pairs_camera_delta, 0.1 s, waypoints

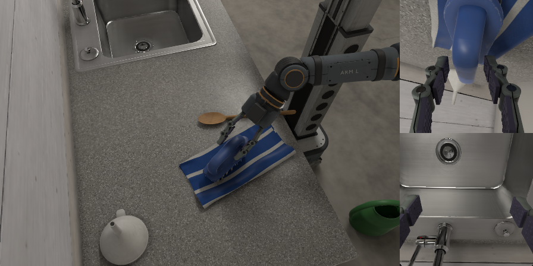R -236 -510 1059, 0 55 84, 28 80 -53, 106. L 82 33 797, -54 73 42, 73 66 -20, 46. Camera 765, 0 -55 -84

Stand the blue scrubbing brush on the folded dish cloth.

R: position x=+0 y=+0 z=+0 rotation rx=-0.1 ry=-0.1 rz=+0.0 grip=+1 | L: position x=+1 y=-3 z=-10 rotation rx=+0.5 ry=+0.0 rz=-0.1
